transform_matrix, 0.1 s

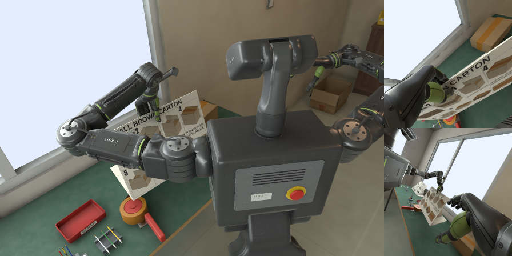R 457 -279 436, -19 64 -75, 10 77 63, 89, tips 15 -5 124, 21 99 126, 4 99 125, -13 99 122, -27 98 106. L 411 300 365, -14 -16 -98, -84 -51 20, 0, tips 16 -41 124, 23 -53 126, 4 -54 125, -12 -54 120, -27 -57 109. Base. Camera -484 208 942, 81 -4 -58, -9 -99 -6
right matrix: -0.976 0.096 -0.193 0.457 -0.050 0.769 0.638 -0.279 0.210 0.632 -0.746 0.436; gripper: 0.089; thumb: 0.015 -0.005 0.124; index: 0.021 0.099 0.126; middle: 0.004 0.099 0.125; ring: -0.013 0.099 0.122; little: -0.027 0.098 0.106
left matrix: 0.531 -0.836 -0.135 0.411 -0.845 -0.511 -0.159 0.300 0.064 0.198 -0.978 0.365; gripper: 0.000; thumb: 0.016 -0.041 0.124; index: 0.023 -0.053 0.126; middle: 0.004 -0.054 0.125; ring: -0.012 -0.054 0.120; little: -0.027 -0.057 0.109
base: 0.000 0.000 0.000

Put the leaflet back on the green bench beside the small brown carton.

right matrix: -0.976 0.097 -0.193 0.457 -0.050 0.768 0.638 -0.280 0.210 0.633 -0.745 0.436; thumb: 0.015 -0.005 0.125; little: -0.027 0.099 0.105
left matrix: 0.508 -0.850 -0.140 0.393 -0.859 -0.486 -0.162 0.266 0.069 0.203 -0.977 0.365; thumb: 0.018 -0.067 0.111; index: 0.020 -0.037 0.118; middle: 0.004 -0.046 0.121
